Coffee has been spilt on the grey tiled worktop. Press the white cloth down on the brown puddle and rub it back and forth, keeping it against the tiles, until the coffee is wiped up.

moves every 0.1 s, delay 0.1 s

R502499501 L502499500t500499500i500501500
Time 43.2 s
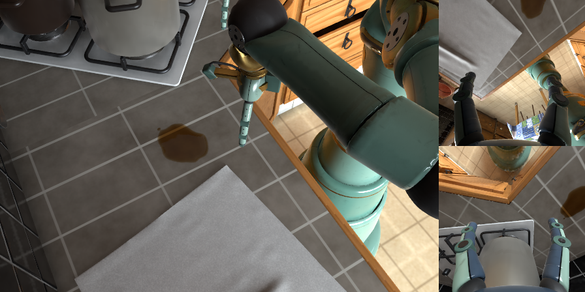C560 R504644413500600500473500404083t500451596i500549597e535624463 L510626337500600500527500596083t500550596i500451597e554586292

L499503495500498501500t500490500i500512500
L496509487500495502500t500488500
L491517478500491504500i500508500
L487525470500488505500t500492501i500512501
L486530466500486506500t500501500i500502500
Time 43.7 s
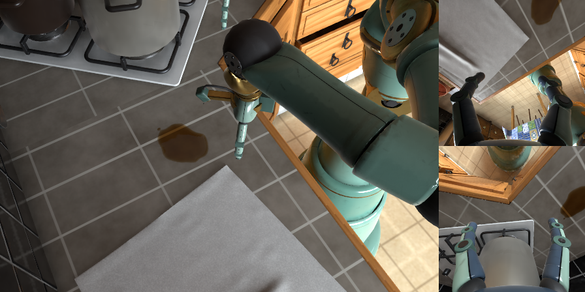C560 R504643413500600501473501404083t500451596i500549597e535624463 L505633328496600500515501599063t500537597i500463597e558589290

L486532467500485506500t500501500
L487534469499485506500t500501499
L488538470499486506500t500492500i500514499
L491542474500486506500t500481499i500529495
L494544480500486506500t500501500i500497500
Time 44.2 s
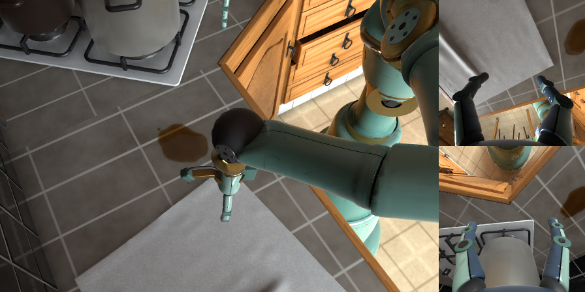C560 R504643413500600501473501404083t500450596i500549597e535624463 L498654311485599497487501599043t500530597i500476597e559589289

L497540486500487505500i500488500
L499532491500490504500
L500520496500494502500
L501508499500497501500
hold
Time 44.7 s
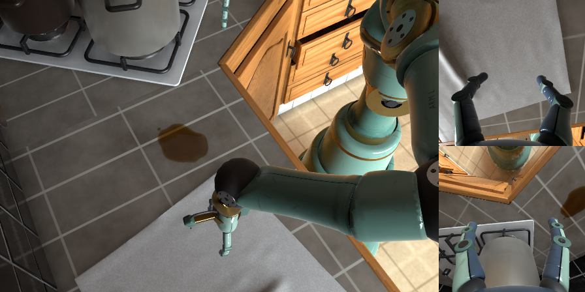C560 R504643413500600501473501404083t500451596i500549597e535624463 L497668306481598495472500596061t500537597i500465597e556594289

Li500499500
hold
hold
hold
L502498501
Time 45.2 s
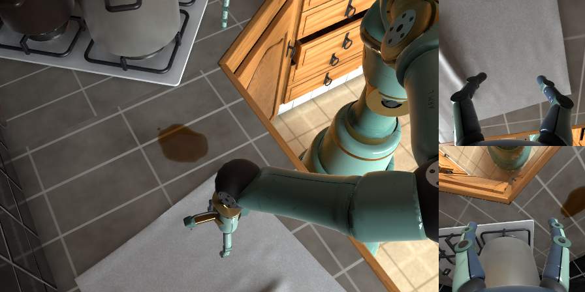C560 R504643414500600501473501404083t500450596i500549597e535624463 L497668306480598494472500596062t500537597i500464597e556594289

hold
L502498501
hold
hold
L501515500
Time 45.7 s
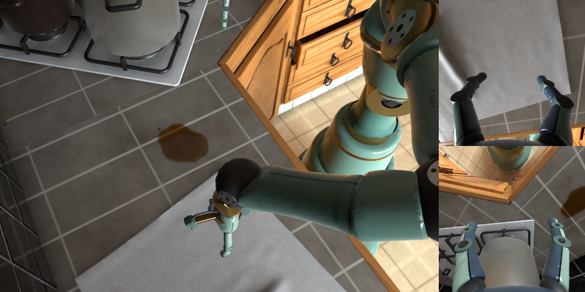C560 R504643413500600501473501404083t500451596i500549597e535624463 L497668306480598494472500596062t500537597i500464597e556594289

L501531500
L501537500
L501534500
L502525501
L502515501
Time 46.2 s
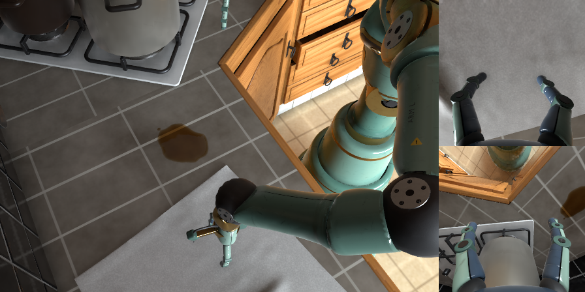C560 R504643413500600501473501404083t500450596i500549597e535624463 L497685306480598495472500596062t500537597i500464597e552604289

L501508501
L500505501
hold
hold
Lt500495500i500506501
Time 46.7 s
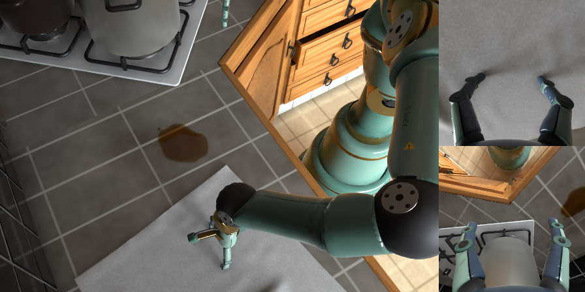C560 R504643414500600500473501404083t500450596i500549597e535624463 L496687306480598494472500596063t500537597i500463596e551606289

hold
Lt500488500i500513501
hold
Li500513500
Lt500503500i500512500
